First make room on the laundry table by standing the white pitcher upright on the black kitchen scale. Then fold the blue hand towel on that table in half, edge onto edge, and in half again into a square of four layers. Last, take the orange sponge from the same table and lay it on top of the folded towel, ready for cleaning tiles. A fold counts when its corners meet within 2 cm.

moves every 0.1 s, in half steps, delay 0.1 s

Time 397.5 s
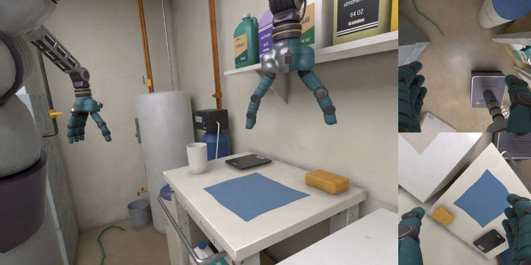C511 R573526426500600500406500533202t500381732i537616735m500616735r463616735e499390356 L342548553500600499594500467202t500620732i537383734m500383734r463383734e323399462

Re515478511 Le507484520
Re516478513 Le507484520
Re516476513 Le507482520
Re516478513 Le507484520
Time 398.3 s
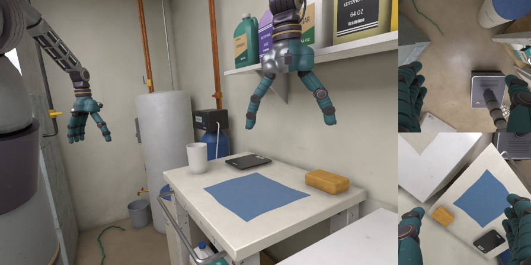C511 R572527426500600500406500533202t500381732i537616735m500616735r463616735e505379359 L342548553500600499594500467202t500620732i537383734m500383734r463383734e324390469

Re516478513 Le507486520
Re517480514 Le507486520
Re517480514 Le507488520
R496494498e517480514 L499496498502500499500e505488519
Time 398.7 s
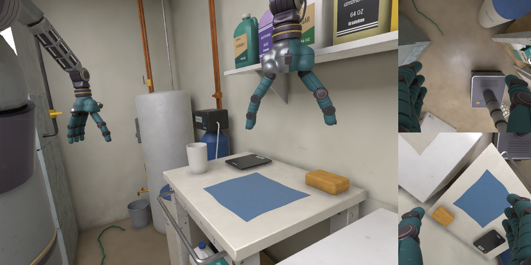C511 R573526426500600500406500533202t500381732i537616735m500616735r463616735e508374361 L342548553499600499594500467202t500620732i537383734m500383734r463383734e325386472

Re516480516 Le505488519
Re516482516 L497496497e505488519
Re514486514 Le506492516
Re513490513 Le504496515
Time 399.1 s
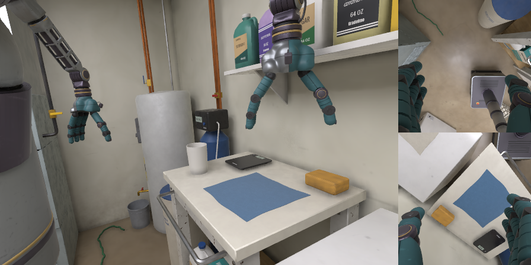C511 R572526426500600500406500533202t500381732i537616735m500616735r463616735e511368364 L342548553500600499594500467202t500620732i537383734m500383734r463383734e326381476

R497494497e509492511 Le505498512
Re508494509 Le506498510
Re508496509 Le505500509
L497494497
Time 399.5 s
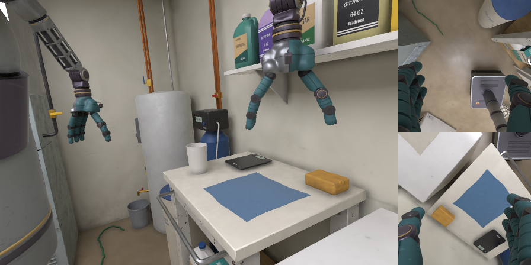C511 R572526426500600500406500533202t500381732i537616735m500616735r463616735e513366364 L342548553500600499594500467202t500620732i537383734m500383734r463383734e327379478

hold
hold
R497492500
L497496500
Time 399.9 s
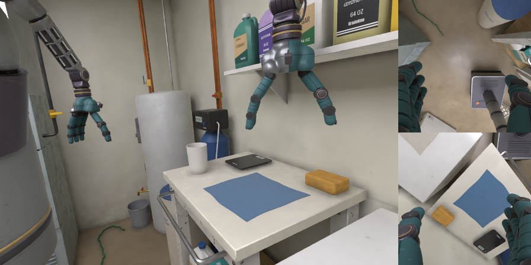C511 R573526426500600500406500533202t500381732i537616735m500616735r463616735e513366365 L342548553500600500594500467202t500620732i537383734m500383734r463383734e327379478

hold
hold
R485498510503500497500t500502500i500498500m500498500r500498500 L496496498500486500500t500497500i500503500m500503500r500503500
R468502524507500496500t500508500i500492500m500492500r500492500 L496496498500472500500t500491500i500509500m500509500r500509500
R445508546512500495500t500512500i500489500m500489500r500489500 L497496500502466499500t500488500i500512500m500512500r500512500
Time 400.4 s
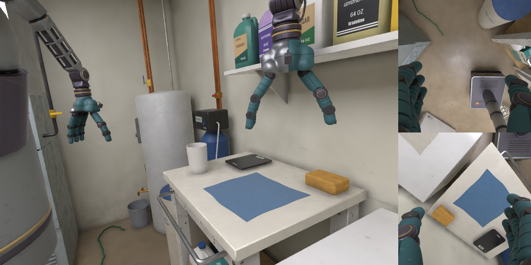C511 R571527428501600502406500533202t500382732i537615735m500615735r463615735e512364365 L342547553500600500596500473202t500618732i537385735m500385735r463385735e328379478

R428514560515500496500t500511500i500489500m500489500r500489500 L496498498502468499500t500489500i500511500m500511500r500511500
R418516571516500494500t500508499i500489499m500489499r500489499 L496498498500480500500t500492500i500511500m500511500r500511500
R419514571518500493500t500507499i500489499m500489499r500489499 Lt500493500i500511500m500511500r500511500
R420514572518500493500t500506500i500489500m500489500r500489500 L499496498500500500500t500494500i500511500m500511500r500511500
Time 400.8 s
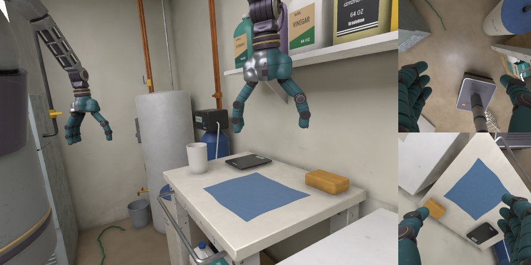C511 R559530439504599511406500534180t500394732i537602735m500602735r463602735e509362368 L342548553500600500600500492179t500606732i537398735m500398735r463398735e330379477

R419516571519500495500t500507500i500495500m500495500r500495500 Lt500493500i500511500m500511500r500511500
R418516571519500495500t500507500i500494500m500494500r500494500 Lt500493500i500511500m500511500r500511500
R420516570519500495500t500508500i500495500m500495500r500495500 Lt500492500i500511500m500511500r500511500
R423514567517500496500t500501500i500499500m500499500r500499500 Lt500491499i500511500m500511500r500511500
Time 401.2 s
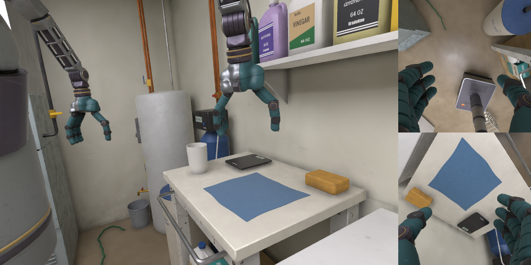C511 R541535457510596525406501535160t500403732i537591734m500591734r463591734e501359379 L342547553500600500600500492155t500597733i537414735m500414735r463414735e330378477

R429514562515500496500t500505501i500495501m500495501r500495501 Lt500491499i500511500m500511500r500511500
R432514559513500494500t500500499i500499500m500499500r500499500 Lt500491499i500512500m500512500r500512500
R432514559515498493500t500505499 Lt500490500i500512500m500512500r500512500
R429516559515498493500t500506500i500498500m500498500r500498500e438512597 Lt500490500i500512500m500512500r500512500
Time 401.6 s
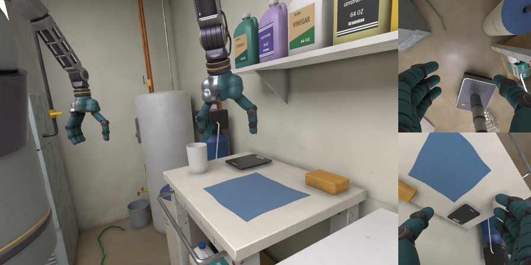C511 R526538472513592536406500535153t500406732i537587735m500587735r463587735e490358397 L342547553500600500600500492131t500587732i537427735m500427735r463427735e330378477

R428516563516500494500t500501500i500501500m500501500r500501500e433518598 Lt500489500i500505500m500505500r500505500
R426518567518502493500t500501500e424526603 Lt500489500i500504500m500504500r500504500
R421520571516500492500i500501500m500501500r500501500 Lt500489500i500502500
R421520571516500492500 Lt500489500
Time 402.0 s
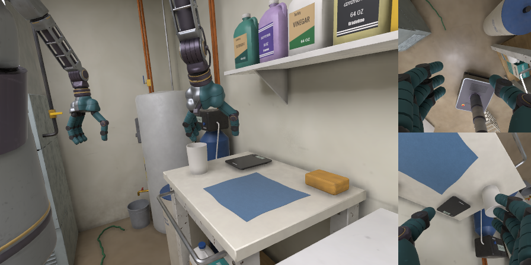C511 R511543486517587547407499536150t500409732i537588735m500588735r463588735e475362416 L342548553500600500600500492112t500575732i537435735m500435735r463435735e330378477

R420518572516500492500 Lt500497500i500503500m500503500r500503500
R423520570516500492500 Li500501500m500501500r500501500
R424518569518500493500 L500496497t500497500
R431518561516500494500 Lt500490499i500504499m500504499r500504499
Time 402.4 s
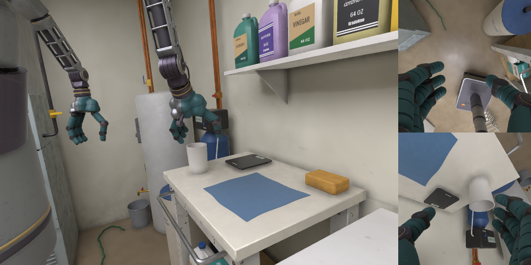C511 R497546500521581555407500536150t500410732i537588735m500588735r463588735e462368428 L342548553500600500600500492104t500569732i537438735m500438735r463438735e330378477

R449514542512500495500e452540545 Lt500499500i500499500m500499500r500499500
R469508526507500496500e472530529 Lt500499500i500499500m500499500r500499500
R488502510e492518512
Re501508504
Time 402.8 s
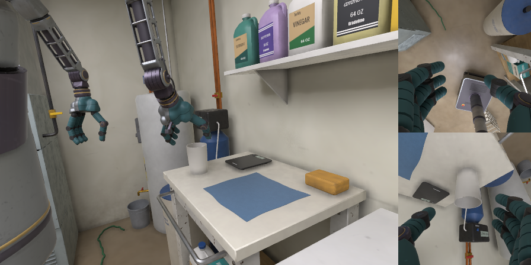C511 R486549511525574562407500537150t500410732i537588735m500588735r463588735e450375438 L342548553500600500600500492100t500566732i537438735m500438735r463438735e330378477

hold
hold
R500498497
hold
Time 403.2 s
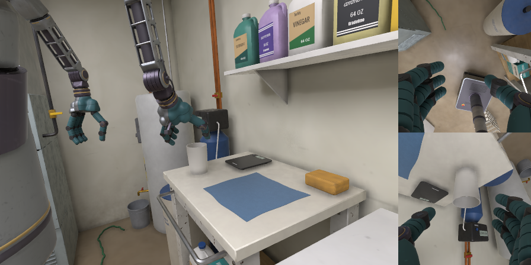C511 R486549511524574562407500536150t500410732i537588735m500588735r463588735e450375438 L342548553500600500600500492100t500566732i537438735m500437735r463437735e330378477

R500494497 L502494496
R500494494
hold
L502494496
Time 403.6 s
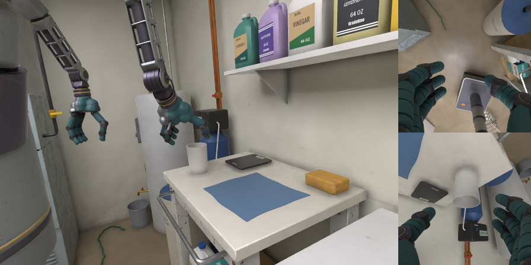C511 R485549511524574562407500536150t500410732i537588735m500588735r463588735e450375438 L342547553500600500600500492100t500566732i537438735m500437735r463437735e330378477

R502496499
Rt500501500
R501504502t500505500i500496500m500496500r500496500
R504518507
